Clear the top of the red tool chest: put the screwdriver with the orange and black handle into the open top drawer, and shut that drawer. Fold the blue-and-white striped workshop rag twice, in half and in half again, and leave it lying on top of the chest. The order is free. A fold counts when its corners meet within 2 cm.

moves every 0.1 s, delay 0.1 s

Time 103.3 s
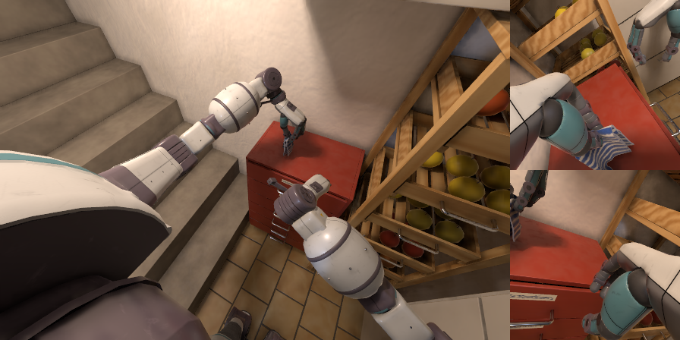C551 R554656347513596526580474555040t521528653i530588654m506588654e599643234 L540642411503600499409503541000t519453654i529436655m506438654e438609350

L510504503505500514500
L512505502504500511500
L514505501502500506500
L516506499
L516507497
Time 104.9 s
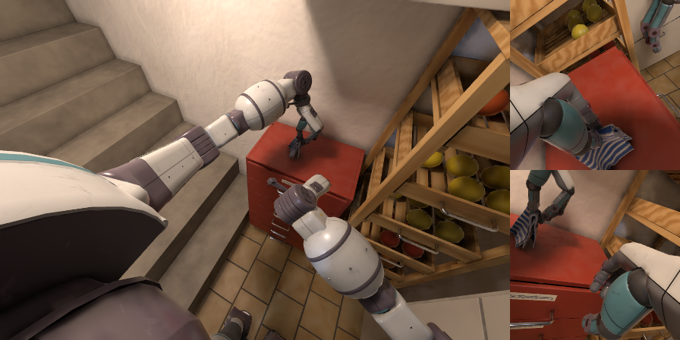C551 R554656347513596526580474555040t521528653i530588654m506588654e599643234 L554647412484599505410483541000t519453654i529436655m506438654e456604354

L497501501496500488500
L497501500495500485500
L497500501494500483500
L497501501494500483500
L497501502495500483500e489512491
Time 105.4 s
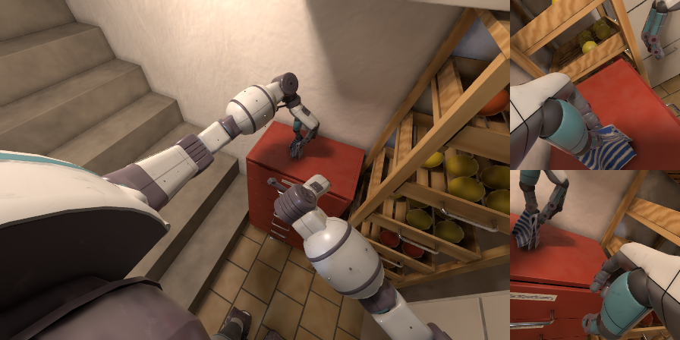C551 R554656347513596526580474555040t521528653i530588654m506588654e599643234 L554647412506600498409506541000t519453654i529436655m506438654e451610351

L497501501495500484500
L497501501496499487500
L498503500497499491500
L498506500498500495500
L498508501
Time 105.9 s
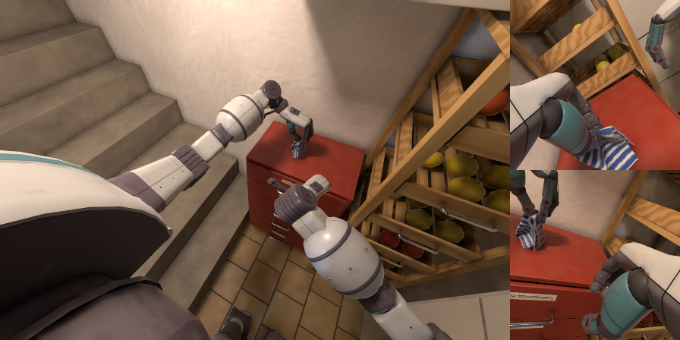C551 R554656347513596526580474555040t521528653i530588654m506588654e599643234 L554648412531595490414532539000t519453654i529436655m506438654e447616346

L498510501
L497509501
hold
hold
hold
